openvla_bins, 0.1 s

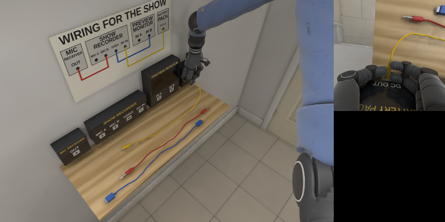R 137 -165 1218, 0 69 73, -66 54 -52, 4, tips 0 -16 159, 15 10 160, -15 11 161. Base. Camera 850, 0 -69 -72

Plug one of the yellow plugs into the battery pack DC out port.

128 128 128 128 128 128 14 128 127 128 128 129 128 128 129 128 128 128 128
